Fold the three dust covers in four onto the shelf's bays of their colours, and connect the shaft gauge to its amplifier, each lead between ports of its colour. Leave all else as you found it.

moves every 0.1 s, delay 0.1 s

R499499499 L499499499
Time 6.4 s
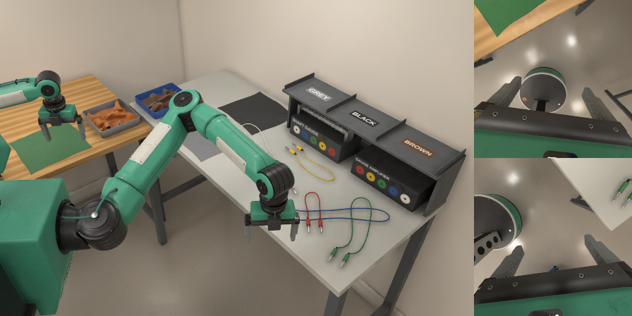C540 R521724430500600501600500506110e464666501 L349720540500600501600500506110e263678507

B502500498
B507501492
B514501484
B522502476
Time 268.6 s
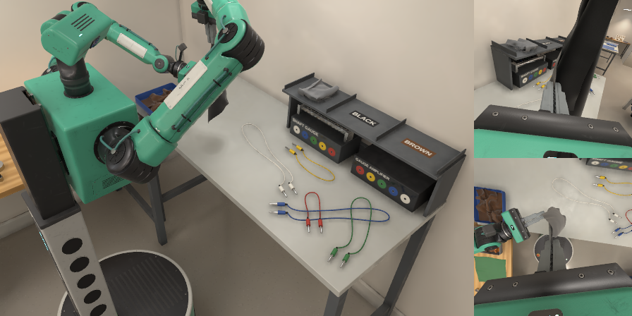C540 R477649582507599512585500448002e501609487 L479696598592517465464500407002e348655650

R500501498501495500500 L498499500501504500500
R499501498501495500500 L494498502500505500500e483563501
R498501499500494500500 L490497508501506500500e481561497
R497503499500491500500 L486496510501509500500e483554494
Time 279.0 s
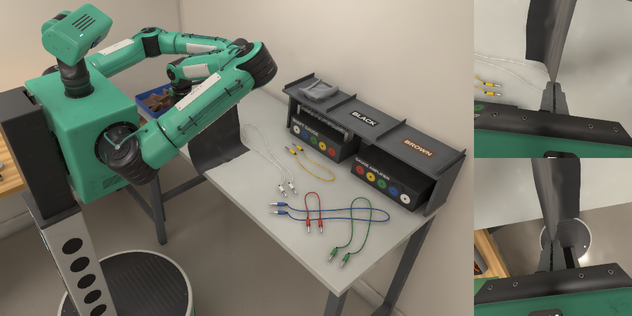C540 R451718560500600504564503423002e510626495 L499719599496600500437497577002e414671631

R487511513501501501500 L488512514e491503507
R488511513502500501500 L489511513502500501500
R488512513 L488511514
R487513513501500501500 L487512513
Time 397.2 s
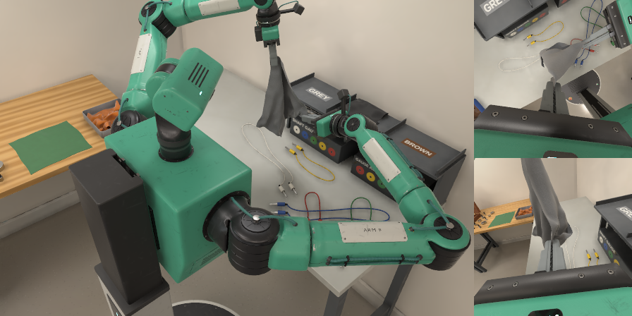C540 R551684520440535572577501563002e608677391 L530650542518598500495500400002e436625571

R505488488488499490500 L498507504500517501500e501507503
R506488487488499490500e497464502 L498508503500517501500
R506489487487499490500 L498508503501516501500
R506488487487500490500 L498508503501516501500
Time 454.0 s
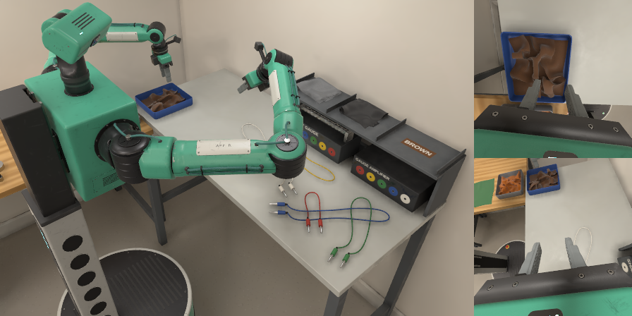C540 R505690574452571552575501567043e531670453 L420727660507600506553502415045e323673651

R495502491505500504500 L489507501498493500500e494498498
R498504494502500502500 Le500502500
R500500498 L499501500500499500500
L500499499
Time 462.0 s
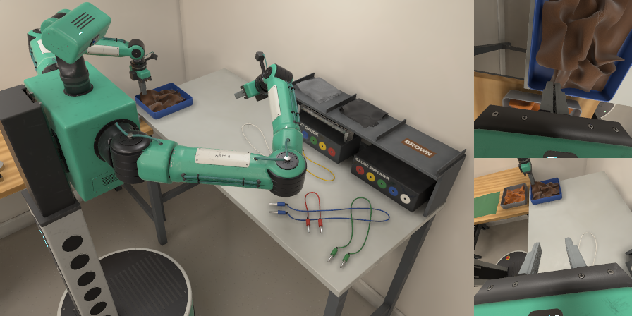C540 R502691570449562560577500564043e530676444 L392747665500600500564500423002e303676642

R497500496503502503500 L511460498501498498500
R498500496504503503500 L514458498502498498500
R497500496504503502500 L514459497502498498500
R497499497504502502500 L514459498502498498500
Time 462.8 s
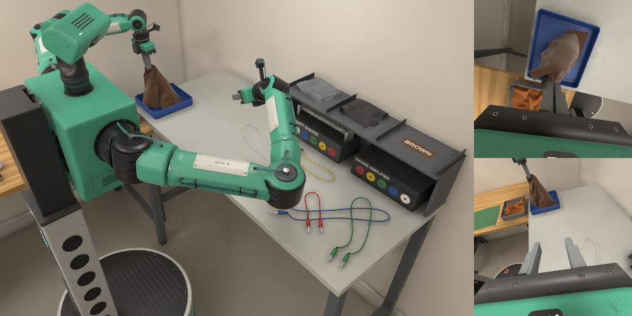C540 R500692568450551569581500559043e529680437 L403713664506600505569500427002e309671645

R495500497505503503500 L516459495503496498500
R495501497505503503500 L517461493503495498500e519486507
R494501497506504504500 L517461491504493497500
R494501497506504504500 L517462490504492497500
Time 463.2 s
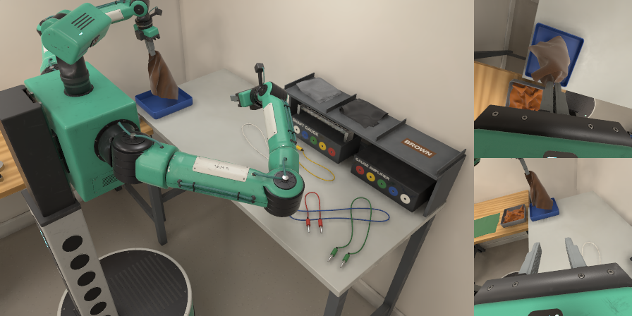C540 R498692567451544575583500555043e527683433 L410697662508599509573500431002e316666648

R493502497506504503500 L518463490504493497500
R493501498506504503500 L519462490504493497500
R493501498506504503500 L518463490503493497500
R494501498506504503500 L520465487503492497500
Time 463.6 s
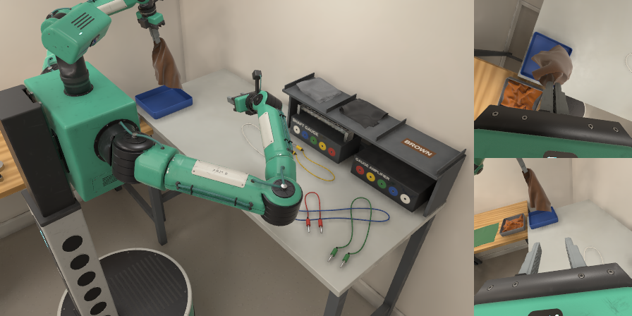C540 R496693567453535581586500550043e526686429 L417681659511598516580501440002e324661650

R494501497505504503500 L521469484503492498500e528479502
R494500498504503502500 L524475480502492499500e530477501
R494500499504503502500 L527480476501492499500e530472498
R494501499504503501500 L529484474501492499500e529465494
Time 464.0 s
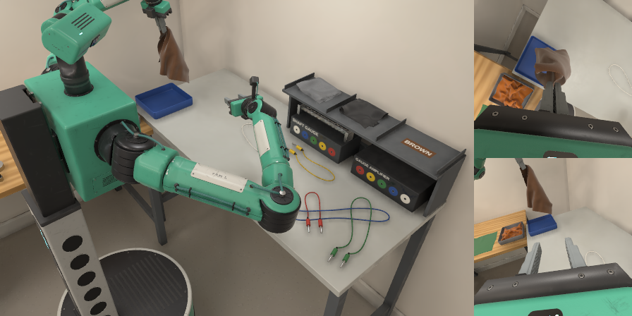C540 R493693566456527586589500546043e525689425 L427668652512597521586500449002e336652651

R494501499503503501500 L528485473501492499500e530466492
R494500499503502501500 L528484472501491500500e531467490
R494500499503502501500 L528485473501491500500e533470489
R495501499503502501500 L529485473501492499500e535471487
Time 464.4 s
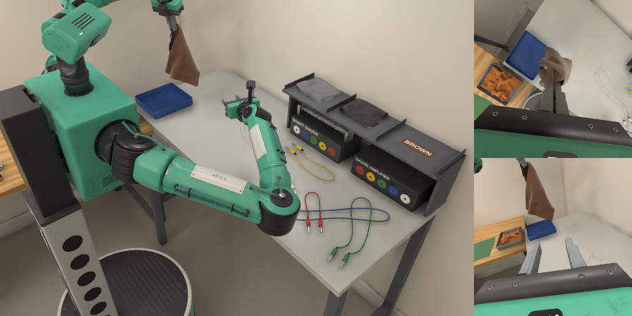C540 R491694566459521589591500542043e524690424 L439661641509597523592501461002e348638648

R494500499504503501500 L528485473500492499500e532470484
R493501500504503502500 L527484473500492499500e533472483
R494500499503503502500 L528484473501492499500e536478483
R494500499503502501500 L528485473501492500500e536479481
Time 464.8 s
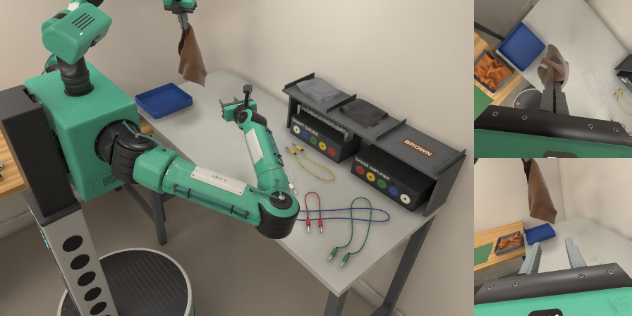C540 R489694566462516591592500538043e523691423 L452655630507597525596500472002e362625641

R494500500503502501500 L528485474500491500500e533473475
R494501500503502501500 L527485475501492499500e531475474
R494500499503502501500 L524487476501493499500e530484478
R495500499502502501500 L518490482500494499500e525491484
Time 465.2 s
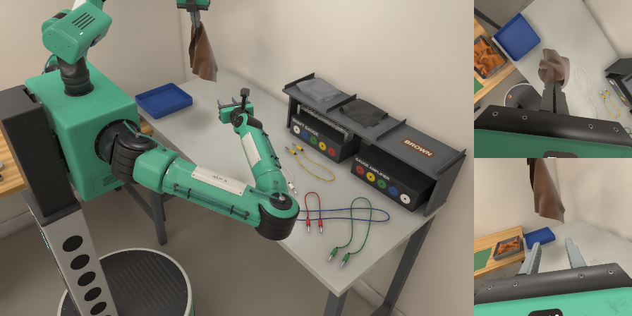C540 R487695566465511593593500536043e523691422 L465649620504596527599501484002e375615632

R496499500 L512492489500496499500
R497499501 L504496495
hold
L498499500500500500500
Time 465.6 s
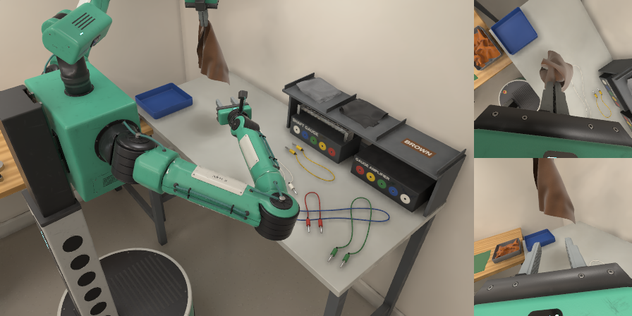C540 R486695565466509594594500534043e523691422 L471646614503596528600500490002e382612627

hold
hold
hold
hold
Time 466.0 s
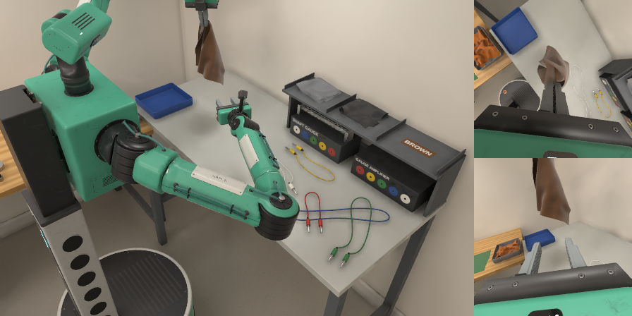C540 R486695566466509594594500534043e523691422 L471646614502596527600500490002e382612627

R497499501 L497500501
R496499502
L497499501
L498499501
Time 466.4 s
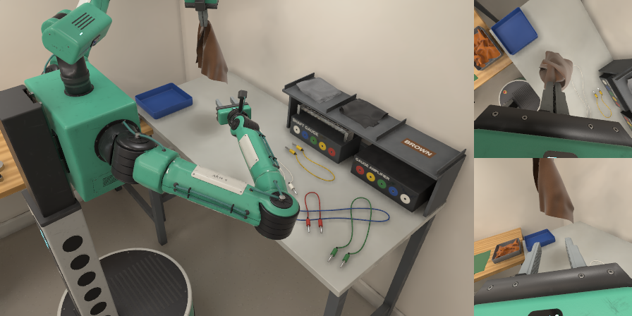C540 R486695566466509594594500534043e523690423 L471646614503596528600500490002e382612627

hold
hold
hold
hold
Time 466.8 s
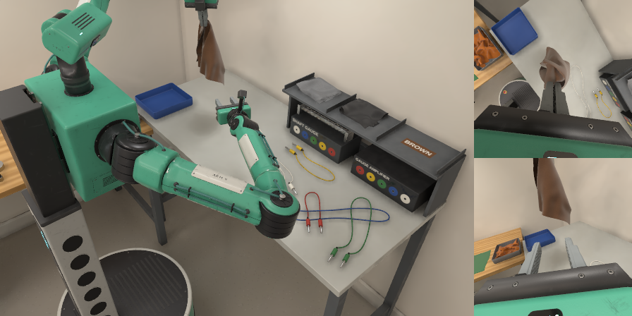C540 R486695566466509594594500534043e523690423 L471646614503596528600500490002e382612627

hold
hold
hold
hold
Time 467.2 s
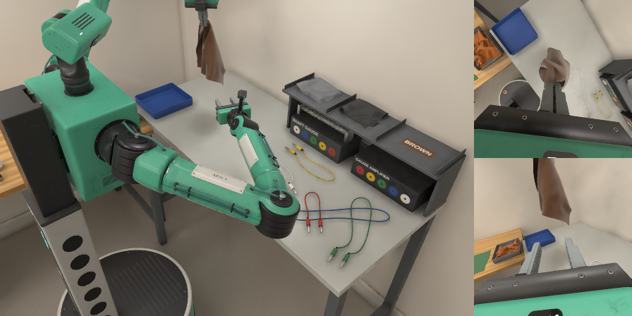C540 R486695566466509594594500534043e523690423 L471646614502596528600500490002e382612627

hold
hold
hold
hold
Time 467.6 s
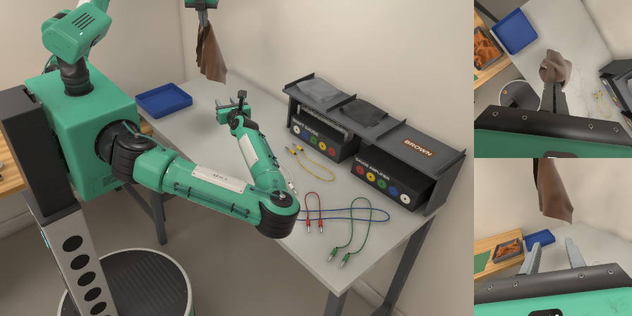C540 R486695566466509594594500534043e523690423 L471646614502596528600500490002e382612627

hold
hold
hold
hold
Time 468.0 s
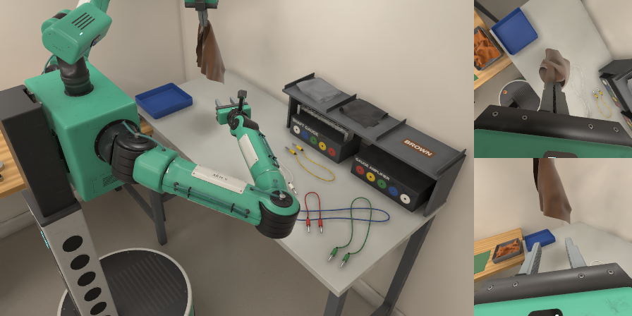C540 R486695566466509594594500534043e523690423 L471646614502596528600500490002e382612627

hold
hold
hold
hold
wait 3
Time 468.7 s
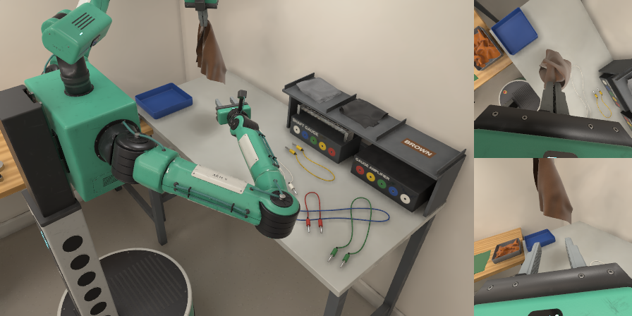C540 R486695566466509594594500534043e523690423 L471646614502596528600500490002e382612627

hold
hold
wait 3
R498499501501501500500
R498500504502501500500 L498498500500499500500
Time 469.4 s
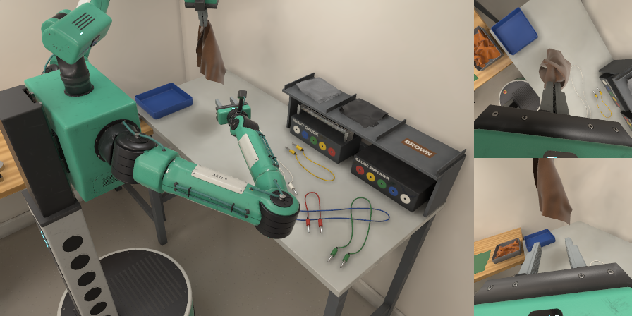C540 R486695566466509594594500534043e523690423 L471646614503596528600500490002e382612627

R498501507504501500500 L498496500501498500500
R498503514508502501500 L499493500502497500500e502494494
R497504519510504502500 L499490500502497500500e502490490
R496505522512504503500 L499489500502497500500e501488488
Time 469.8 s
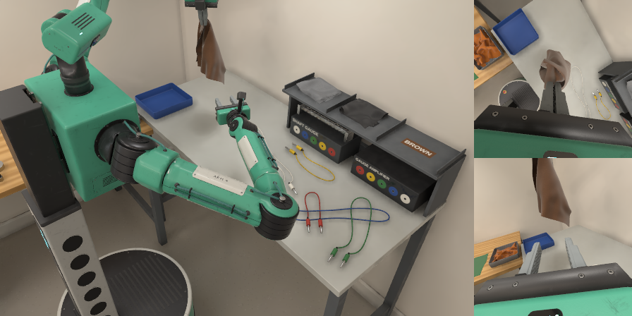C540 R486696569468502595595499532043e523696426 L470645614502596529600500493002e382611626

R495504523513504502500 L499489500503496500500e502488487
R496507523513504503500 L499488500503496500500e502489487
R496505523513505503500 L499488500503496500500e502489487
R496506522513505503500 L499488500503496500500e502489487
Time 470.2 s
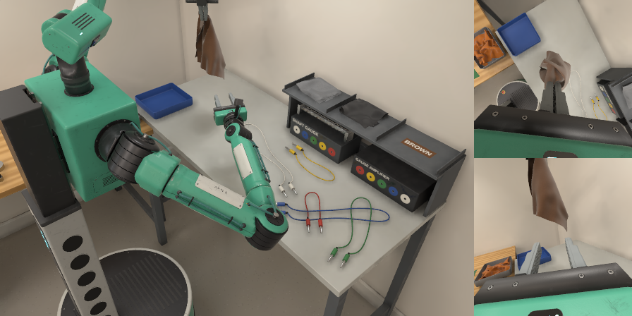C540 R485697579473484595596497527043e517721436 L471640614500595532600501498002e382605621

R496505523514504503500 L499488500503496499500e503489488
R497507522514504503500 L498488500502496499500e504493490
R497506522513505503500 L498488501502495500500e505495491
R496505522513505503500 L499489501503495500500e505494489
